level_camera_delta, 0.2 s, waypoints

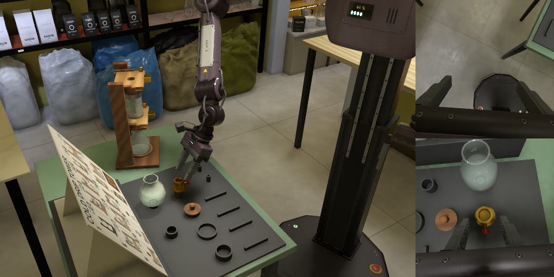R -80 774 961, -43 87 -25, -50 0 87, 50. L 495 611 745, -22 94 -26, -77 -1 64, 110. Base. Camera 866, 0 56 83, 100 0 0

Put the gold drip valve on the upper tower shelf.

R495515495 L500500500501500499500 B500500500
